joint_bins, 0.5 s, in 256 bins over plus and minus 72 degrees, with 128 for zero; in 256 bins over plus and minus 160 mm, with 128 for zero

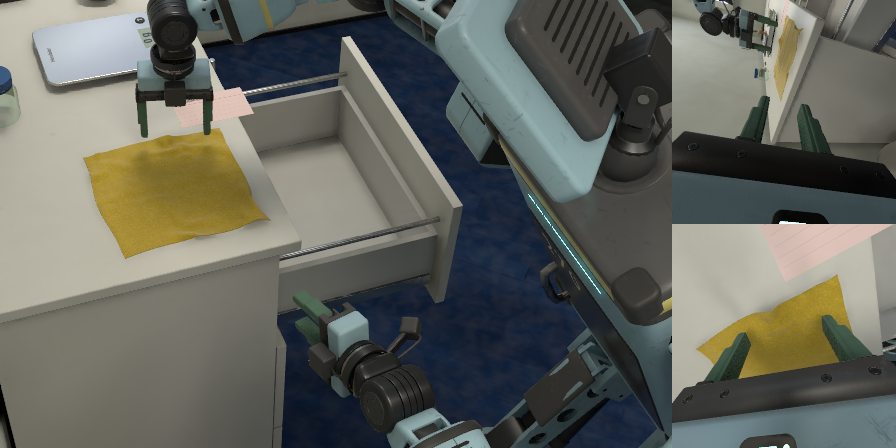R joints -43 105 52 70 102 -73 -85, 466 -635 864, 1 1 -100, -97 23 -1, 90. L joints 72 17 -75 108 -139 23 -82, 418 -172 899, 21 -95 -21, -4 20 -98, 36. Torso joints 401. Camera 813 730 2064, -30 -64 -71, -93 37 6

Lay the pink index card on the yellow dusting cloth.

144 101 127 141 112 122 195 208 128 128 128 128 128 128 128 83 128
